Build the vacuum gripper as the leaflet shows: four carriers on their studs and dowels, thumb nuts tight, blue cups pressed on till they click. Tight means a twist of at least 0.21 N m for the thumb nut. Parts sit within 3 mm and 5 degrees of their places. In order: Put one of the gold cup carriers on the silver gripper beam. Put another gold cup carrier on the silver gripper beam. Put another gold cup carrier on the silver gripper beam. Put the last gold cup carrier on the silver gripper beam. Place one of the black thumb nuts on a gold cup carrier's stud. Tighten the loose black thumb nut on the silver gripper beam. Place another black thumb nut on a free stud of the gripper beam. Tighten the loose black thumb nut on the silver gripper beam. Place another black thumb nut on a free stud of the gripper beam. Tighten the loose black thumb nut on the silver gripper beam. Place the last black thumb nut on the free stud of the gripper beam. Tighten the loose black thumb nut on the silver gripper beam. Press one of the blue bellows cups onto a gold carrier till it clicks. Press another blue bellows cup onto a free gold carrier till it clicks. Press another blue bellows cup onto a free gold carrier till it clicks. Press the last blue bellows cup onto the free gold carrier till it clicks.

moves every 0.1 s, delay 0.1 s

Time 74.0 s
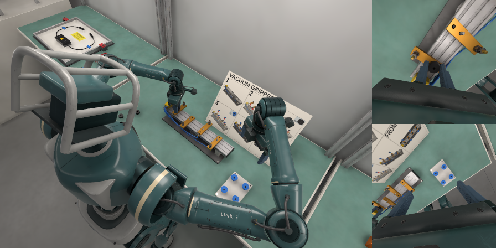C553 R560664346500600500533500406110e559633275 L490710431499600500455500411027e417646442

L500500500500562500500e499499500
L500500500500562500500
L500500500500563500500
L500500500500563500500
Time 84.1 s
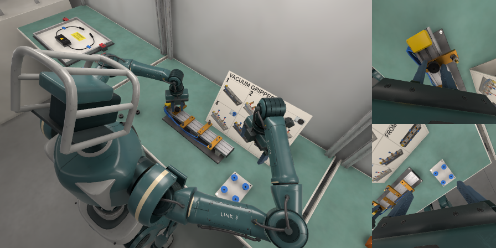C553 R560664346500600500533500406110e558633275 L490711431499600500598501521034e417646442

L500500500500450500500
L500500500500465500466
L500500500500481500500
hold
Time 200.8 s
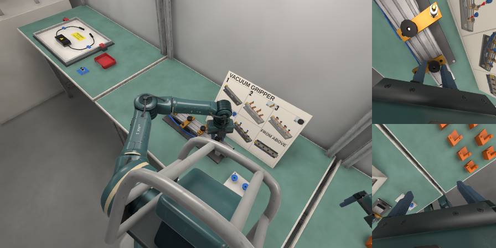C553 R626664282500600500532500405110e623634211 L539710384500600500599500516034e464648382

L500500500500440500500
L500500500500451500500
L500500500500465500466
L500500500500482500500
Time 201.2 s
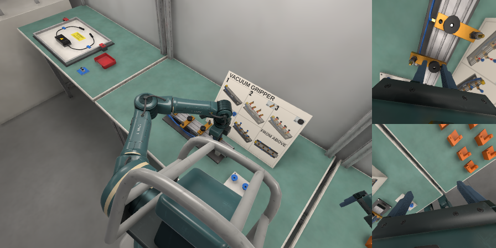C553 R626664282500600500532500405110e623634211 L539710384500600500556500583034e464647382

L500500500500493500500
hold
hold
hold
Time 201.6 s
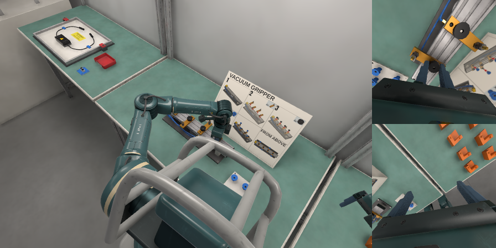C553 R626664282500600500532500405110e623634211 L539710384500600500542500591026e464648382

L499500500500523500500
L499500500500547500500
L499500500500558500500
L499500500500558500500
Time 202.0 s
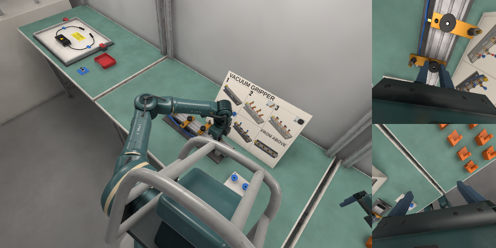C553 R626664282500600500532500405110e623634211 L539710384500600500582500558026e464648382

L500500500500558500500e500498501
L500500500500558500500
L500500500500558500500
L500500500500558500500
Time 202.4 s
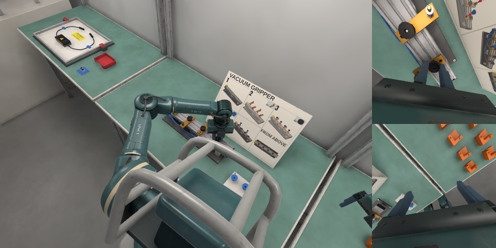C553 R626664282500600500532500405110e623634211 L539710384500600500599500489026e464648382

L500500500500558499500
L500500500500558499500e499498501
L500500500500559499500
L500500500500558500500
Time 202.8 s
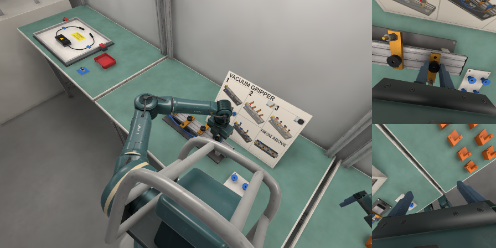C553 R626664282500600500532500405110e623634211 L539710384500600500558500419026e464648382

L500500500501558500500
L500500500501559499500
L500500499500558499500
L500500499500556500500e501497501
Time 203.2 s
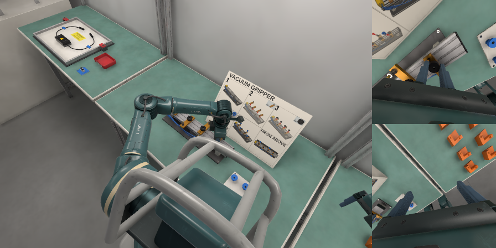C553 R626664282500600500532500405110e623634211 L539711384500600500470500405025e464648382

L500500499500549500500
L500500499500541500500
L500500499500536500500
L500500499500534500500
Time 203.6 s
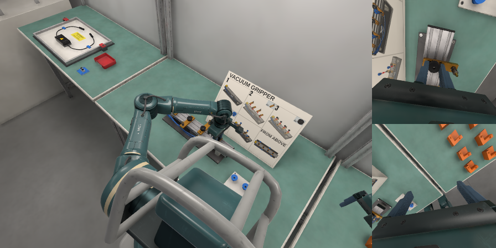C553 R626664282500600500532500405110e623634211 L539711384500600500424500436025e464647382

L500500499500534500500
L500500499500533500500
L500500499500529500500
L500500499500523500500
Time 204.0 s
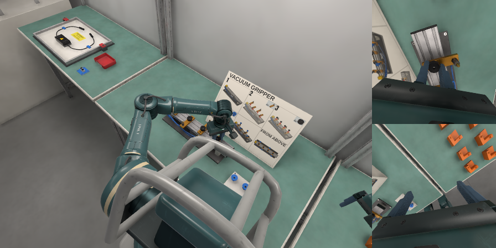C553 R626664282500600500532500405110e623634211 L539711384500600500403500477025e464648382

L500500499500516500500
L500500500500496500500
hold
hold
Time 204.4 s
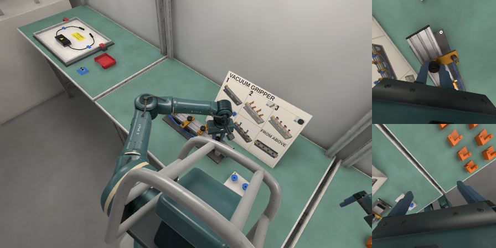C553 R626664282500600500532500405110e623634211 L539711384500600500401500486025e464648382

hold
hold
L500500500500498500514
L500500500500498500511
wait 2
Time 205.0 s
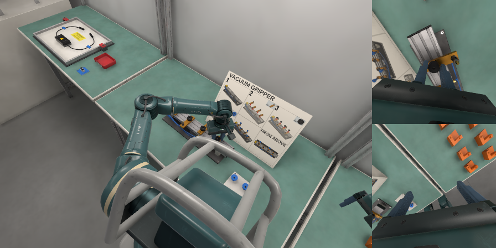C553 R626664282500600500532500405110e623634211 L539711384500600500401500484038e464648382

L500496500
L500485499
L503476493
L510478476
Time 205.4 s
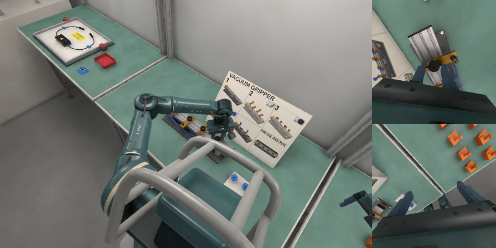C553 R626664282500600500532500405110e623634211 L539708384500600500401500484036e464647382

L518487460500500500510
L523499449
L524508446
L523512445
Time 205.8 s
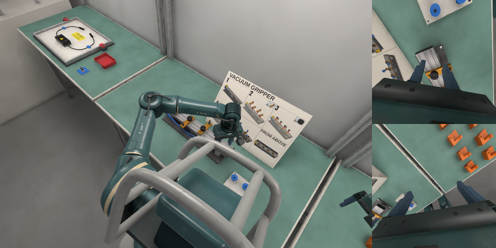C553 R626664282500600500532500405110e623634211 L547703367500600500401500484046e475645381

L523514447
L520518456e533505490
L515522467e525509491
L507524483500500500500e515511494
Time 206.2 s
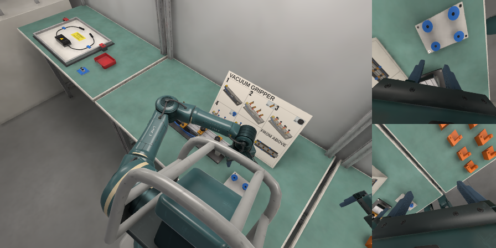C553 R626664282500600500532500405110e623634211 L555708349500600500401500484046e486647378

L502522495
L500513500
hold
hold
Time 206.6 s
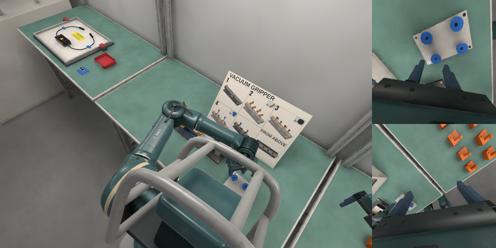C553 R626664282500600500532500405110e623634211 L557716344500600500401500484046e489651377

hold
hold
L498510498
L497521496
L497526496
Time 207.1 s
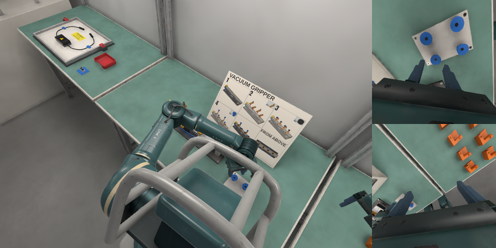C553 R626664282500600500532500405110e623634211 L556719344500600500401500484046e489652377

L499522498
L500513500
hold
hold
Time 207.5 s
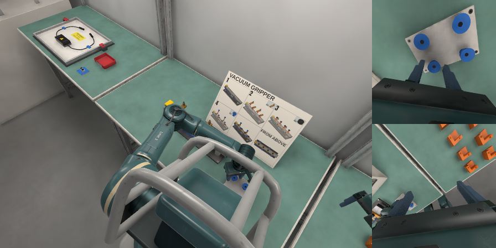C553 R626664282500600500532500405110e623634211 L556726343500600500401500484046e490656376

L499499500500500500460
L499499500500500500460
L500500500500500500460
L501500500500500500467
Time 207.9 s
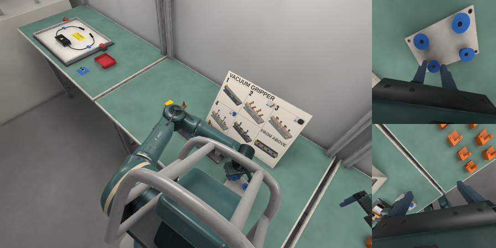C553 R626664282500600500532500405110e623634211 L555726343500600500401500484030e489656376

hold
hold
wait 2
L500494500
L499487501
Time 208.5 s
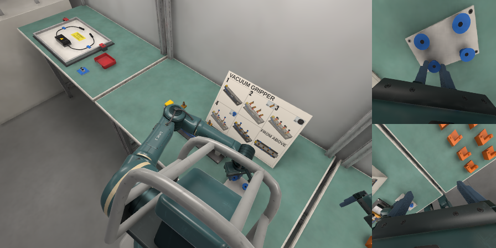C553 R626664282500600500532500405110e623634211 L556726343500600500401500484028e490656376

L497478504
L494472510500498500500
L487469524500495500500
L479469537500493500500
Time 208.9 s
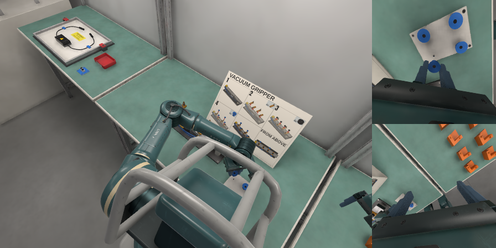C553 R626664282500600500532500405110e623634211 L554716346500600500402500482028e487652377

L473470546500491500500
L471471549500490500500
L472472550500490500500
L471472551500490501500
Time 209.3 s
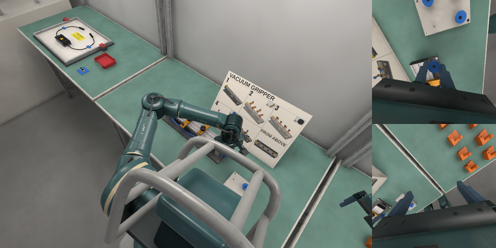C553 R626664282500600500532500405110e623634211 L543704365501600500405501469028e471646382

L471475551500490501500
L470477553500490500500e467488499
L470481553500490500500
L469483555501490500500
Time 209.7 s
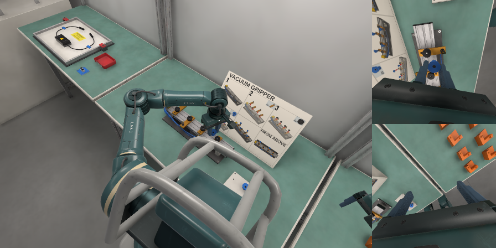C553 R626664282500600500532500405110e623634211 L531694387500600500410500456028e457641382

L469488555500490500500
L469492556500490500500
L469495556501490500500
L468497557501490500500
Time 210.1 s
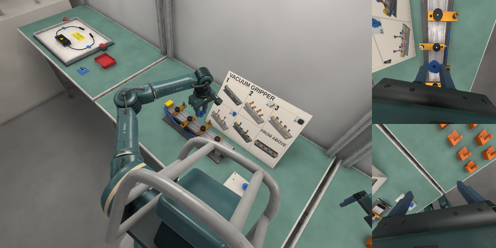C553 R626664282500600500532500405110e623634211 L518689410500600499418500443028e449640381

L468500556501490500500
L469503555501491500500
L473507550501491500500
L478512540501493501500
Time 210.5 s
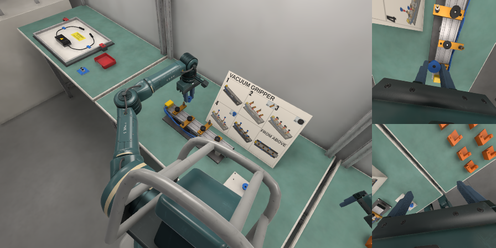C553 R625664282500600500532500405110e623634211 L504689433501600500426500432028e449641381

L487519524501496501500
L496523509
L501516501
hold
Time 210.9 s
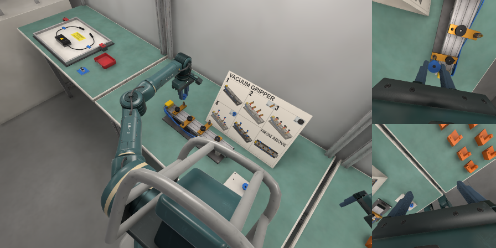C553 R626664282500600500532500405110e623634211 L499697441500600500430500429028e453644382

L501501499
hold
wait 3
L500501500
L499503500
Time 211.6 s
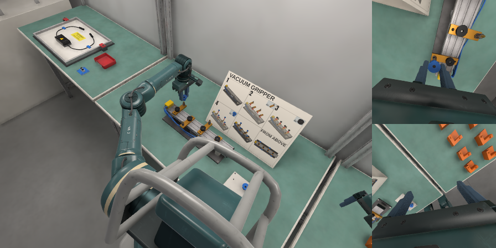C553 R626664282500600500532500405110e623634211 L499698441500600500430500429028e453644382

L499505500
L499506500
L499506500
L499506500
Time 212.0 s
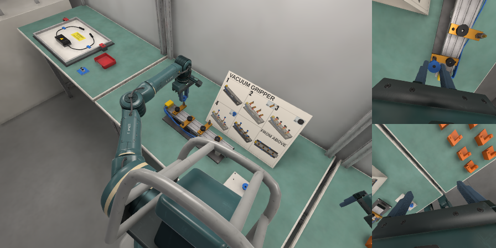C553 R626664282500600500532500405110e623634211 L499699441500600500430500429028e452645382

L499506500
L500506500
L500506500
L500506500
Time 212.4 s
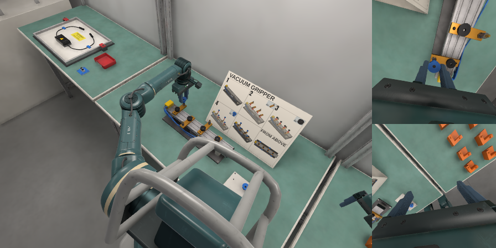C553 R626664282500600500532500405110e623634211 L499702441500600500430500429028e452646382

L500506501
L500506501
L500507500
hold
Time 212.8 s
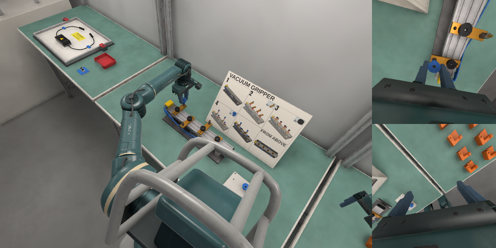C553 R626664282500600501532500405110e623634211 L499703441500600500430500429028e452647382

L500501501
hold
hold
hold
hold
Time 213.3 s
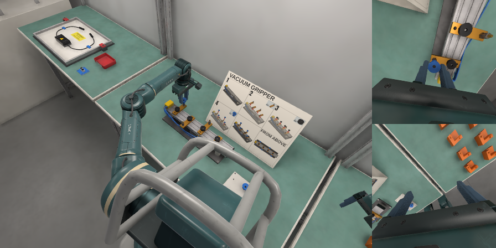C553 R626664282500600500532500405110e623634211 L499703441500600500430500429028e452647382

hold
L500500500
hold
L500499500
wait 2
L500499500500500500514
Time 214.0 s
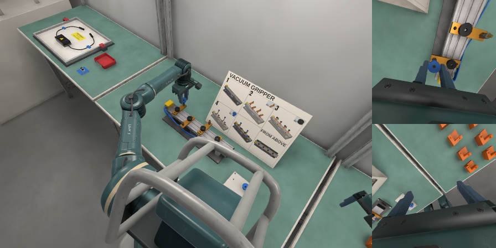C553 R626664282500600500532500405110e623634211 L499703441500600500430500429028e452647382

L500499500500500500512
hold
hold
L501493498
L502481494500501500500
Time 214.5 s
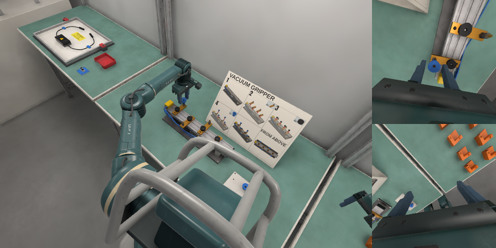C553 R626664282500600500532500405110e623634211 L499703441500600500430500429040e452647382

L507475482500504500500
L514481463500507500500
L520490448500510500506
L523497440499512500500
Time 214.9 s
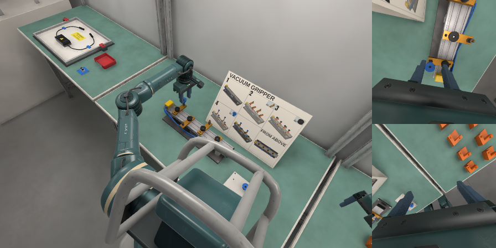C553 R626664282500600500532500405110e623634211 L502695433500600501426500433040e448644381

L524501438499513500500
L524504438499512500500
L525505437499512500500
L525506437499513500500e509500502
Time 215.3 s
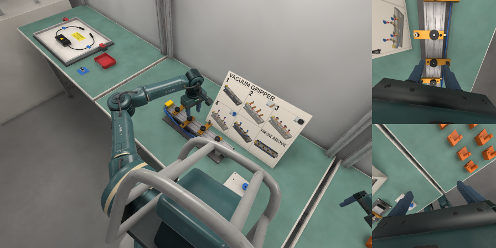C553 R626664282500600500532500405110e623634211 L512694408500600501416501446046e442644380

L525507436499513501500e515499503
L525508437499513500500e518498503
L524510438499513500500e523502504
L524511439499512500500e529504504
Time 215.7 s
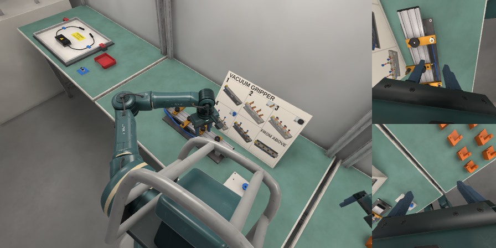C553 R626664282500600500532500405110e623635211 L522697382500600501407500463046e447644381

L525512438500512500500e537504503
L524514439500512500500e541506501
L524514439500513500500e547506498
L524515439499513500500e550506495
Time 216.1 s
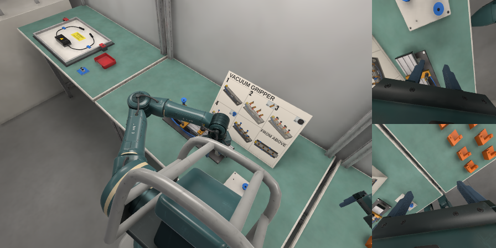C553 R626664282500600500532500405110e623634211 L532702357500600501402500480046e461645382

L522517443499512500500
L519519451500510500500
L513522466500507500500
L506526484
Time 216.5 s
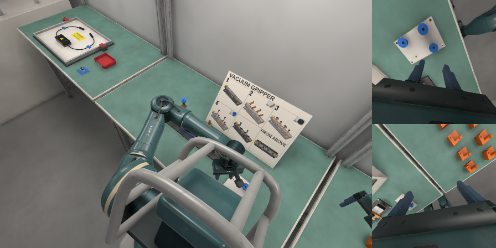C553 R626664282500600500532500405110e623634211 L541709334500600501400500497046e482649379

L501521497
L500511501
hold
hold
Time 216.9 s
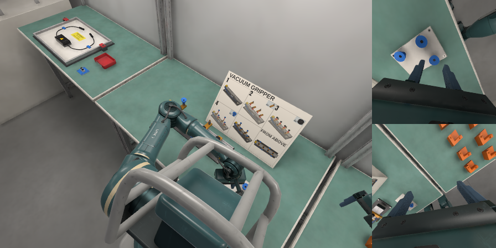C553 R625664282500600500532500405110e623634211 L543717330500600500400500499046e486653378

hold
hold
L500510500
L499520500
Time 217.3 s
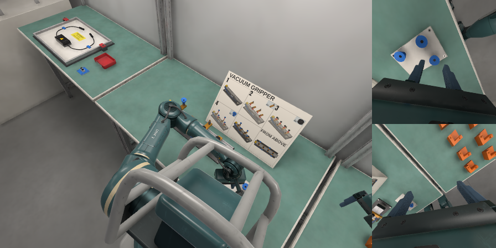C553 R626664282500600500532500405110e623634211 L543717330500600500400500499046e486653378

L499525500
L500520500
L500512500
hold
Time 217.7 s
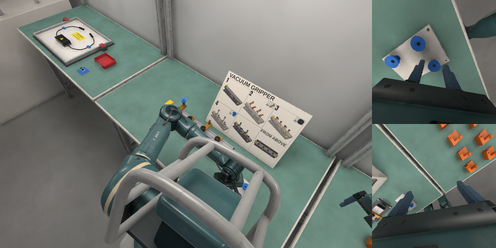C553 R626664282500600500532500405110e623634211 L543726330500600500400500499046e486658377

hold
L500500500500500500460
L500500500500500500460
L500500500500500500460
L500500500499500500462
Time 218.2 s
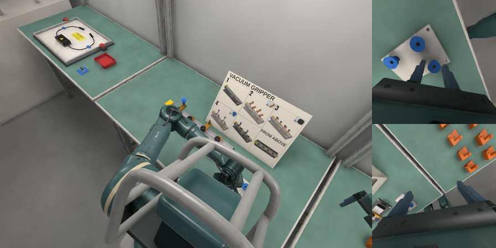C553 R626664282500600500532500405110e623634211 L543726330500600500400500499038e486659377

hold
L500500500
hold
hold
L500494500
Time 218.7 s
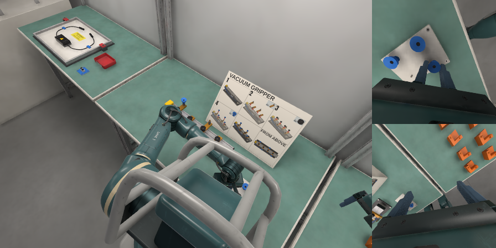C553 R626664282500600500532500405110e623634211 L543726330500600499400500499028e485659377

L500487500
L497478505501498500500
L493473512501495500500
L485473527501488500500
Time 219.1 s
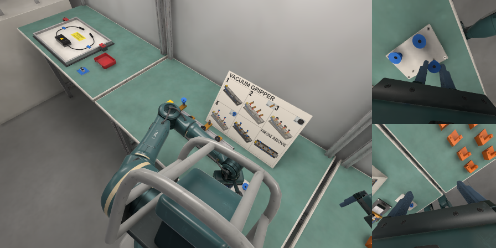C553 R626664282500600500532500405110e623634211 L542720331500600500400500497028e485656378

L476476540500483501500
L470478550500479500500
L468480553500478500500e443485507
L469481554500477500500
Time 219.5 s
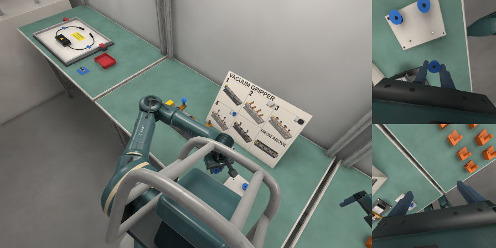C553 R626664282500600500532500405110e623634211 L532710348501600501404501472028e468650382

L469481554500477500500
L469481554500477500500
L469481554500478500500
L468481554500478501500
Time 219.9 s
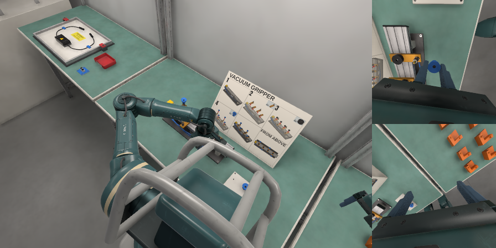C553 R626664282500600500532500405110e623634211 L519702370501600500418501443028e446646381

L469481554500478500500
L469481554500477500500
L469483553500477500500
L472489548501480500500e488496495
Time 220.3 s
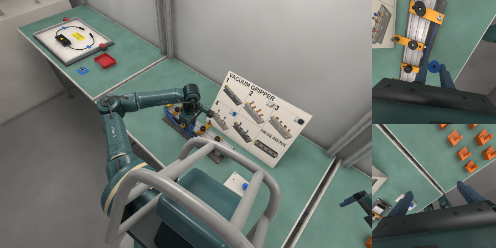C553 R625664282500600500532500405110e623634211 L506694393500600500441500419028e433644377

L476497542501483500500e491496496
L485510525501489501500
L495519510
L500516501
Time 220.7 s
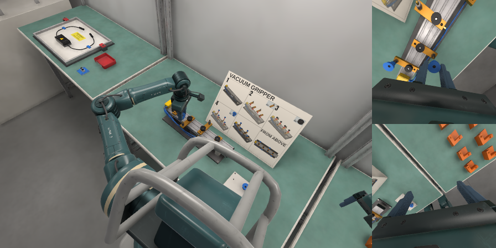C553 R625664282500600500532500405110e623634211 L497695407500600500459500409028e429643376

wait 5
L500500500
hold
hold
L500501500
L501504501
